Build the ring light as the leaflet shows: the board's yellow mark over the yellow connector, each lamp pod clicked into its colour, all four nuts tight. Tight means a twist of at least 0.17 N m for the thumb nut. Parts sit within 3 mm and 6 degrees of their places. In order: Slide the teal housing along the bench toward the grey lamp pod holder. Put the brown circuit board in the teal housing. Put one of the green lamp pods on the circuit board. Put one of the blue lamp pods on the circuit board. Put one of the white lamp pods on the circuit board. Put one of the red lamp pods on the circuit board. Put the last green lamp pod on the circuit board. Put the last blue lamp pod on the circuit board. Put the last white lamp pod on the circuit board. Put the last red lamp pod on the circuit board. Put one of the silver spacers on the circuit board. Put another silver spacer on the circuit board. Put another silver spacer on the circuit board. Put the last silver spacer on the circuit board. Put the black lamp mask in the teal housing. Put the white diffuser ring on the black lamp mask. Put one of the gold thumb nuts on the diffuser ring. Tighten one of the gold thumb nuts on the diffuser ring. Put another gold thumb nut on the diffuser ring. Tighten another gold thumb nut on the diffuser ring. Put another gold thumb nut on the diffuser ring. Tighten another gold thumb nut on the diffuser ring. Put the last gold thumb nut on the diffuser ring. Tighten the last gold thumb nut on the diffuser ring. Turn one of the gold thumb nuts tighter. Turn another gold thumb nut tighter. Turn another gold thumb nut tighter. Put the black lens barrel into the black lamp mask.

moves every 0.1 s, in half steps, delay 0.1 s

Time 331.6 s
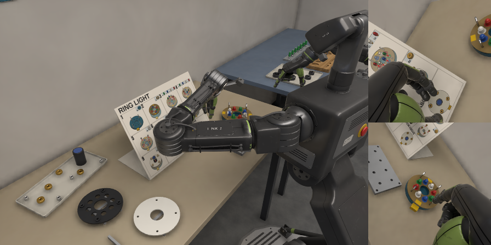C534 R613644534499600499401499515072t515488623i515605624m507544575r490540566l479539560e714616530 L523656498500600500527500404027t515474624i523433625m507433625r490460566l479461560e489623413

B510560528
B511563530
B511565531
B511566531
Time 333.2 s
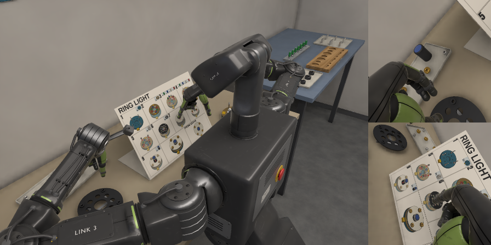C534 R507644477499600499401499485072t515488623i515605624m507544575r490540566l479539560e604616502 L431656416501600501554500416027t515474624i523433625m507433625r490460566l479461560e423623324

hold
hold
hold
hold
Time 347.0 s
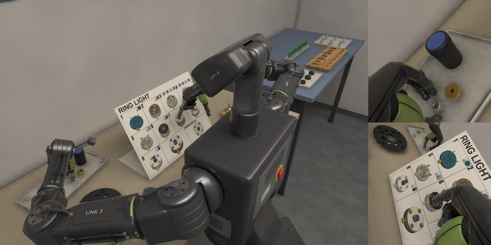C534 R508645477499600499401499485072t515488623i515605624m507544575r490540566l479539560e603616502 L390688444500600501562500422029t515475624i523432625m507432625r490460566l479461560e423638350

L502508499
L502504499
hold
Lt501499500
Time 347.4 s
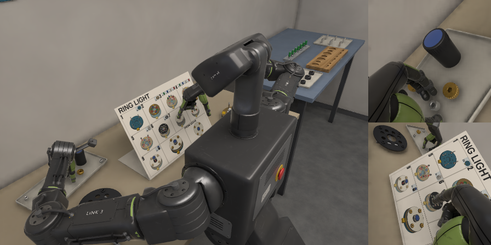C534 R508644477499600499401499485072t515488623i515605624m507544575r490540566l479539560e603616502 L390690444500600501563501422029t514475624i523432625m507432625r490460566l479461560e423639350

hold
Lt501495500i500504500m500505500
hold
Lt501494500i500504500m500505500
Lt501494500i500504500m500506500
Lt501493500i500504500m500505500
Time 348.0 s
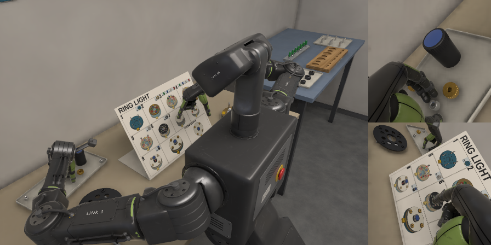C534 R508644477499600499401499485072t515488623i515605624m507544575r490540566l479539560e603616502 L391690444500600501563500422023t514474625i523436625m507436625r490460566l479461560e423638350

Lt501492499i500504500m500506500
Lt501491499i500505500m500506500
Lt501490499i500505500m500506500
Li500505500m500506500
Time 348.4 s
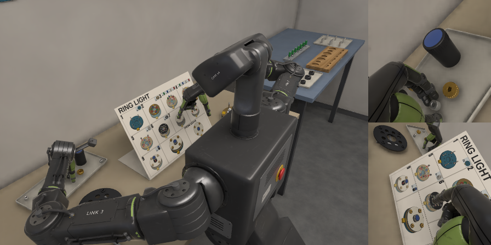C534 R508644477499600499401499485072t515488623i515605624m507544575r490540566l479539560e603616502 L391690444501600501563500422016t514473626i524441625m507443626r490460566l479461560e423638350

Lt501489499i500505500
L499504498t501488499i500505500
L499502498t501491498i500501500m499502499
L499500498t501487496i499502498m499504498r500500499l500500499
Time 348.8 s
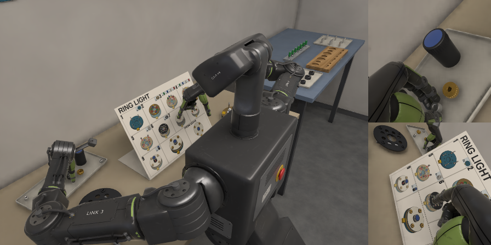C534 R508644477499600499401499485072t515488623i515605624m507544575r490540566l479539560e603616502 L391689444501600501563500422009t514470626i524446626m507449626r490460566l479461560e423638350

Lt501483494i498505497m499506497r500500497l500500497
L502498499i498508496l501500497
Li498510497r500500497
Lt503491498m501500500r500500497l501499497
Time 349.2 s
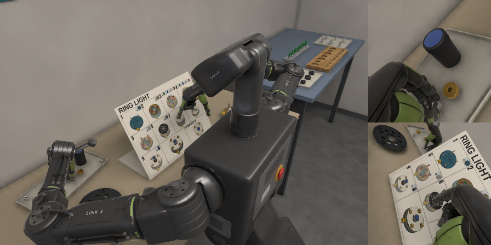C534 R508645478499600499401499485072t515488623i515605624m507544575r490540566l479539560e603616502 L390690444501600501562500422000t513464624i524443626m506453624r490460563l479461557e423638350

Lt503493498i498509497m500499501
Lr500500497l500500498
Lr500499497l500500498
Ll500500498
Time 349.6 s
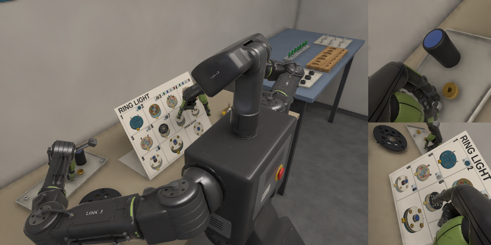C534 R508645477499600499401499485072t515488623i515605624m507544575r490540566l479539560e603616502 L391689444500600501562500422000t514464624i525444626m506453624r490460560l479460554e423638350

hold
Li497509496r500499498l500499499
hold
Lt503493498i498508497
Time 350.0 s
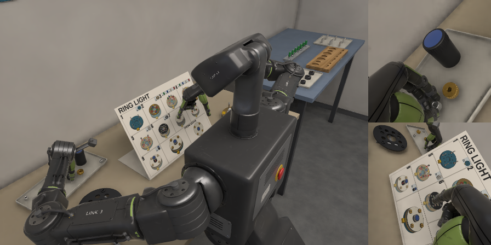C534 R508645478499600499401499485072t515488623i515605624m507544575r490540566l479539560e603616502 L391690444500600501563500422000t513464624i524444626m506453624r490459558l479460552e423638350

Lt501497499i500504499r500500501
L500496497t500501500i501500500l500501501
Lt500503500i500498500m500497500
Lt500504500i500496500m500495500
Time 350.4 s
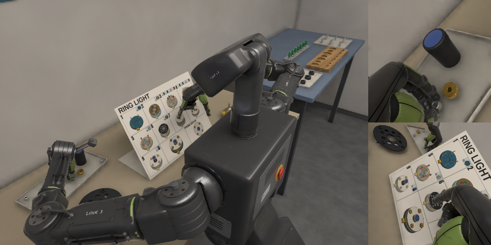C534 R508645478499600499401499485072t515488623i515605624m507544575r490540566l479539560e603616502 L391689444500600501563500422002t513465624i525443626m506453624r490459558l479460552e423638350

Lt501510500i500490499m500484500r500500502l500500502
Lt501507500i499492500m500484501l500500503
Lt501503500i499495500r500502504
Lm501495501r500502504
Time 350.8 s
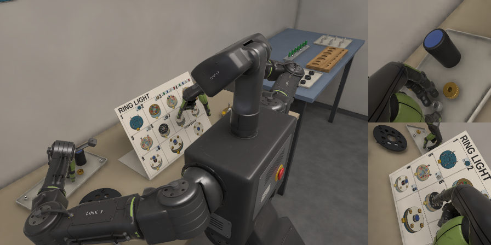C534 R508645477499600499401499485072t515488623i515605624m507544575r490540566l479539560e603616502 L391689444500600501563500422021t514473624i525435625m506439624r491459560l478460555e423638350

Ll500500502
Lr500500502
Lr500500502
Lr499499502l501500503
hold
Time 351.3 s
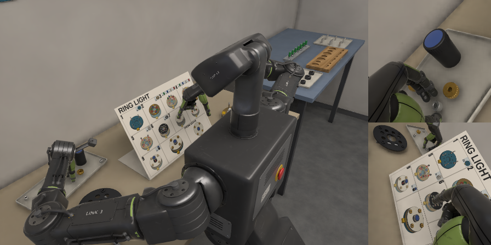C534 R508645477499600499401499485072t515488623i515605624m507544575r490540566l479539560e603616502 L391689444500600501563500422024t515473624i524434626m507435625r491461565l478460557e423638350

Lr500499501l500500501
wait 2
L503498498l501500500
L504498499
L506498501e498494501
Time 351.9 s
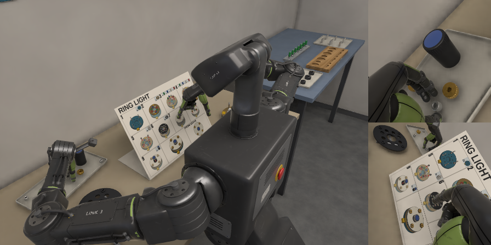C534 R508645477499600499401499485072t515488623i515605624m507544575r490540566l479539560e603616502 L391689444500600501563500422024t515473624i524434626m507435625r490460566l479460559e423638349

L506498501
L504498499
hold
hold
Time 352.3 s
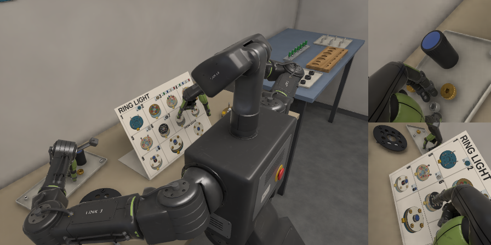C534 R508645478499600499401499485072t515488623i515605624m507544575r490540566l479539560e603616502 L392689445500600501563500422024t515473624i524434626m507435625r490460566l479460559e423638350

hold
Lt500495500i500506500m500505500
hold
Lt500495500i500506500m500505500
Lt500496500i500506500m500505500
Lt500496500i500506500m500505500
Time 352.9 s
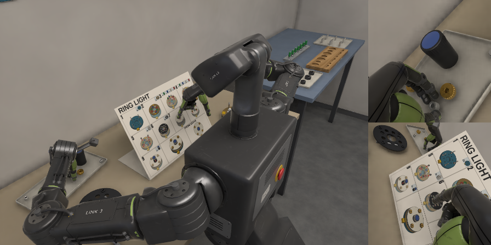C534 R508645477499600499401499485072t515488623i515605624m507544575r490540566l479539560e603616502 L392689445500600501563500422014t515468624i524440626m507439625r490460566l479460559e423638350

Lt500496500i500507500m500505500
Lt500499499m500501499
Lt501494498i499503498m499503498
Lt501489497i499503498m499505498r500500497l500500498
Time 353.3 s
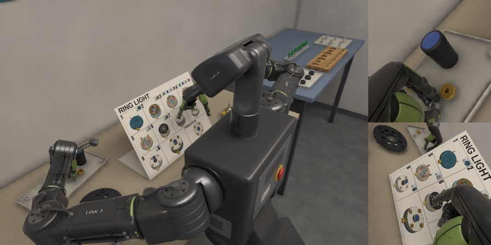C534 R508645478499600499401499485072t515488623i515605624m507544575r490540566l479539560e603616502 L392689445500600501563500422008t515467625i524445626m507442626r490460566l479460559e423638350

Lt501491498i499500499m500504499
Li499501499m500505498r500500497l500500497
Lt500494498i499502499r500500497
Ll500500498
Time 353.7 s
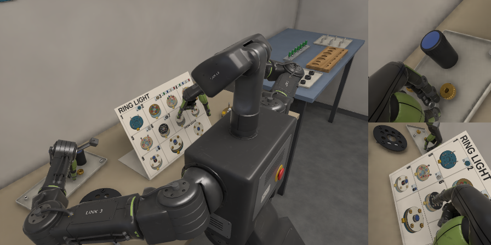C534 R508645477499600499401499485072t515488623i515605624m507544575r490540566l479539560e603616502 L392689445500600501563500422006t516465624i524445625m506442626r490460563l479460557e423638350

Lr500500497l500499498
hold
Lt499494498r500499498l500499498
hold
L500494497
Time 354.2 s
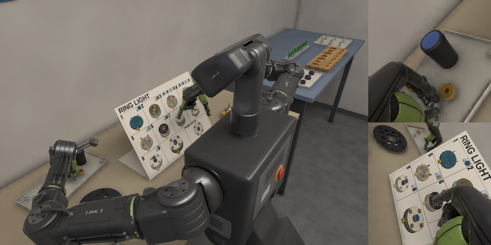C534 R508645477499600499401499485072t515488623i515605624m507544575r490540566l479539560e603616502 L392689445500600501563500422006t516465624i523446625m506442626r491460559l479459554e423638350

L499488496r499499499l500500499
L499482496
L500478497
L500476497
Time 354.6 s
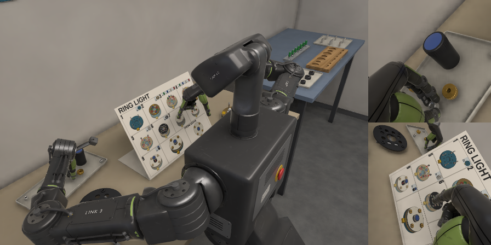C534 R508645477499600499401499485072t515488623i515605624m507544575r490540566l479539560e603616502 L392688444500600501563500422006t515465624i523446625m506442626r490458558l478459553e422637349

L504474495
L509466491
L515452489
L521444485
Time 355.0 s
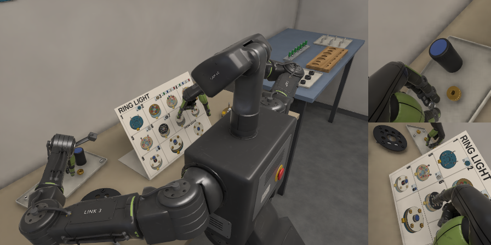C534 R508645478499600499401499485072t515488623i515605624m507544575r490540566l479539560e603616502 L392682444500600501562501422006t515465624i523446625m506442626r490458558l478459552e422635348

L525442480
L533448474500504500500
L540452471500508500500t498493498i500501500r500499499e496476468
L551460465500514500500m500506497
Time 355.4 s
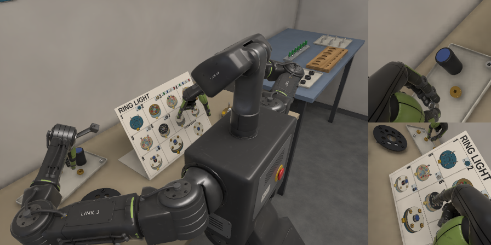C534 R508645477499600499401499485072t515488623i515605624m507544575r490540566l479539560e603616502 L398670440500600501562501421006t515465624i523446625m506442626r490458558l478459552e421630343

L563468457499518498500t499491498i500502500l500499499
L568472451499520498500t500491497i499503499m500507497r500499499
L568474448499522498500
L568476448499522498500r500500499
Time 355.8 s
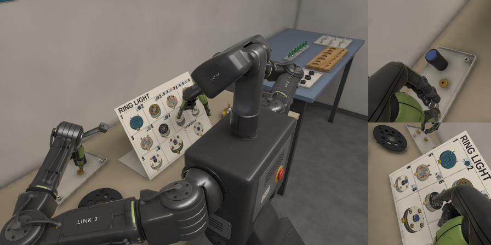C534 R508644477499600499401499485072t515488623i515605624m507544575r490540566l479539560e603617502 L411663431500600501552501414006t514465624i524446626m507442626r490457557l478458552e421627333

L566478447500520500500i500502499r500500499e511486447
L559482452500518500500
L552484460499516498500
L540488471499512498500
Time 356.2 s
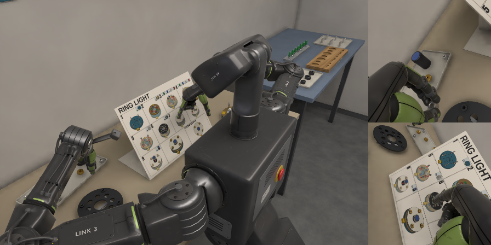C534 R508644477499600499401499485072t515488623i515605624m507544575r490540566l479539560e603616502 L425658420499600501538501408006t515465624i524446625m507442626r490457556l478458551e423624322

L527492483499508498500
L514496492500506497500
L505496496
L500498497500500500500
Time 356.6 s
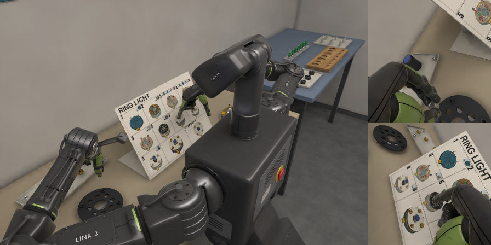C534 R508645477499600499401499485072t515488623i515605624m507544575r490540566l479539560e603616502 L431657415500600501531501405006t515465624i524446625m507442626r490457556l478458551e425624318

hold
L502498499
hold
hold
Lm499508496
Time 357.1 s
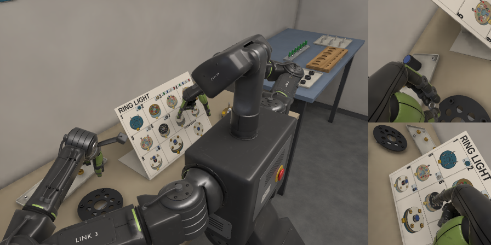C534 R508645477499600499401499485072t515488623i515605624m507544575r490540566l479539560e602616502 L431656415500600501531501405006t515465624i524446625m507442626r490457556l478458551e425624318

hold
hold
hold
hold
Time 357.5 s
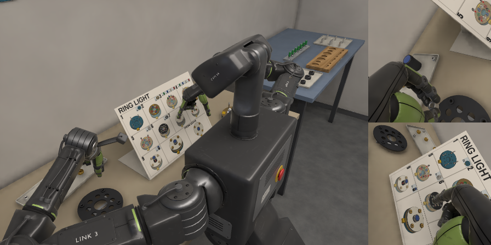C534 R508645477499600499401499485072t515488623i515605624m507544575r490540566l479539560e602616502 L431657415500600501531501405006t515465624i524446625m506442625r490457556l478458551e425624318

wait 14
B499496498
B498490495
B497482492
B495474488
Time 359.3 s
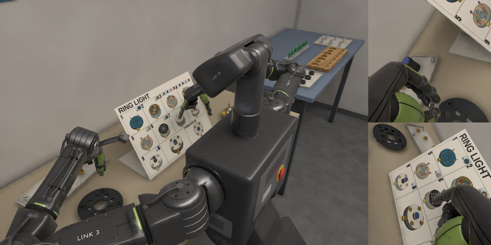C534 R510644479499600499401499486072t515488623i515605624m507544575r490540566l479539560e605616503 L433657418501600501530501405006t515465624i524446625m506442625r490457556l478458551e426624320

B493467485
B492461482
B490455479
B489450476
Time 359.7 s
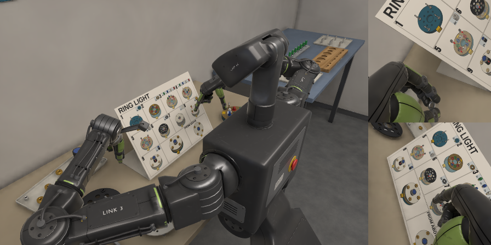C534 R527644491499600499400499491072t515488623i515605624m507544575r490540566l479539560e621616509 L447656434500600501526501403006t515465624i524446625m506442625r490457556l478458551e433624335

B488445474
B488441472
B487439471
B486438470
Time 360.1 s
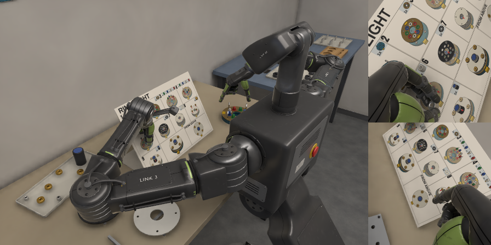C534 R560645511499600499400499500072t515488623i515605624m507544575r490540566l479539560e657616521 L475657461501600501517501401006t515465624i524446625m506442625r490457556l478458551e453624366

B486437470
B486437470
B486438471
B487440472
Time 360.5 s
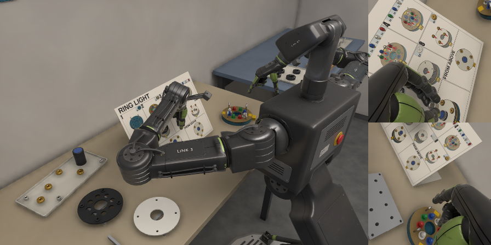C534 R589645525499600499400499508072t515488623i515605624m507544575r490540566l479539560e683616526 L501657482500600501508500400006t515465624i524446625m506442625r490457556l478458551e469624386

B488443473
B489447475
B490451477
B491457480
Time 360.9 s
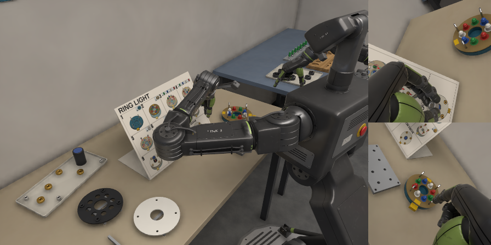C534 R620645537498600499401499516072t515488623i515605624m507544575r490540566l479539560e714616531 L528656502500600500500500400006t515465624i524446625m506442625r490457556l478458551e489624409

B492463483
B494470486
B495477489
B497485492
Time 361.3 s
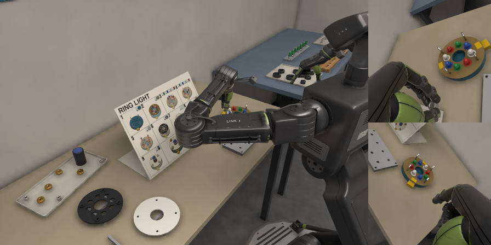C534 R640645543498600499402499521072t515488623i515605624m507544575r490540566l479539560e735616533 L546656512500600500495500400006t515465624i524446625m506442625r490457556l478458551e504624422

B499493496
hold
hold
hold
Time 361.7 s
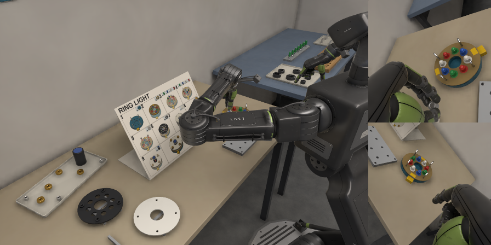C534 R643644544499600499403499522072t515488623i515605624m507544575r490540566l479539560e740616533 L549657514501600501494501400006t515465624i524446625m506442625r490457556l478458551e507624426

hold
hold
R501498498 L501498498i499501500
hold
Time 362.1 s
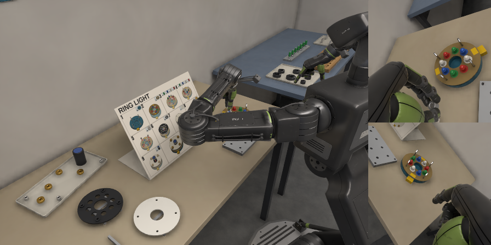C534 R643645544499600499403499522072t515488623i515605624m507544575r490540566l479539560e740616532 L549656514501600501494501400006t515465624i524446625m506442625r490457556l478458551e507624426

hold
hold
hold
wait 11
Lt498491498
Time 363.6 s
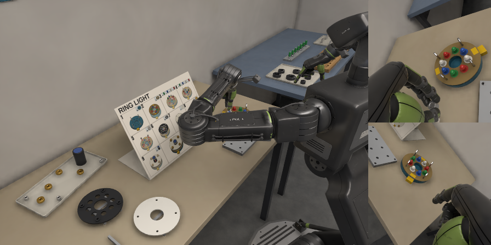C534 R643644544499600499403499522072t515488623i515605624m507544575r490540566l479539560e740616533 L549657514501600501494501400006t515465624i523446626m506442625r490457556l478458551e507624426

hold
hold
hold
hold
